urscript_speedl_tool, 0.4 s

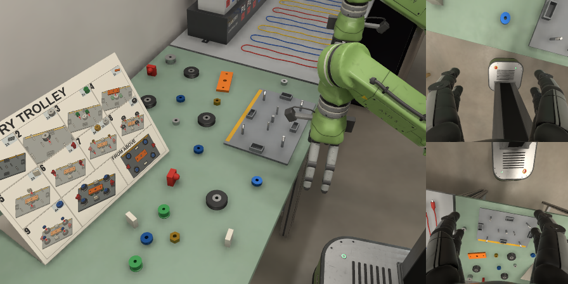R 338 583 901, 0 100 0, -23 0 -97, 126, tips 18 -74 147, 18 74 147, -18 74 147, -18 -74 147. L 239 647 611, 0 100 0, 23 0 97, 126, tips 18 74 147, 18 -74 147, -18 -74 147, -18 74 147. Base. Camera 785, 0 69 72, 100 0 0

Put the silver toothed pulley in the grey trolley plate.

speedl(in_tool([-0.001, 0.000, 0.000, 0.00, 0.00, 0.00]), a=5) # right
rq_move(0) # right
set_thumb([0.000, 0.000, 0.000]) # right
set_index([0.000, 0.000, 0.000]) # right
set_middle([0.000, 0.000, 0.000]) # right
set_ring([0.000, 0.000, 0.000]) # right
speedl(in_tool([0.001, 0.000, 0.000, 0.00, 0.00, 0.00]), a=5) # left
rq_move(0) # left
set_thumb([0.000, 0.000, 0.000]) # left
set_index([0.000, 0.000, 0.000]) # left
set_middle([0.000, 0.000, 0.000]) # left
set_ring([0.000, 0.000, 0.000]) # left
set_base([0.224, 0.048, -0.140])
